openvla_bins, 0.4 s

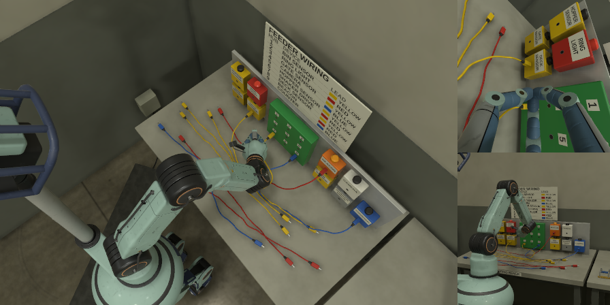R 98 -68 1318, 4 -63 78, 85 -39 -36, 0, tips 0 -9 144, 6 2 145, -6 2 144. Base. Camera 1343, -5 -40 -92

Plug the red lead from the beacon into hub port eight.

90 77 170 121 107 79 8 128 119 134 144 136 138 113 136 138 128 128 128
